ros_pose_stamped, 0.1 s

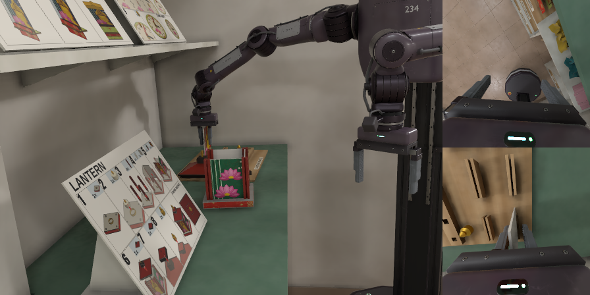R 208 -796 65, 0 0 -100, 56 -83 0, 26. L 503 143 160, 0 0 -100, 0 -100 0, 110. Base. Camera 1336 541 479, -65 -72 -25, -73 68 -7
right_pose: {position: {x: 0.2080, y: -0.7965, z: 0.0654}, orientation: {x: -0.956, y: -0.295, z: 0.001, w: 0.001}}
right_gripper: {position: 0.0264}
left_pose: {position: {x: 0.5028, y: 0.1434, z: 0.1602}, orientation: {x: -1.000, y: 0.000, z: 0.001, w: 0.000}}
left_gripper: {position: 0.1100}
base: {forward: 0.0000, left: 0.0000, turn_left: 0.000}

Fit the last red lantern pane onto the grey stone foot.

right_pose: {position: {x: 0.2004, y: -0.8018, z: 0.0657}, orientation: {x: -0.956, y: -0.294, z: 0.001, w: 0.000}}
left_pose: {position: {x: 0.5027, y: 0.1435, z: 0.1600}, orientation: {x: -1.000, y: 0.000, z: 0.001, w: 0.000}}
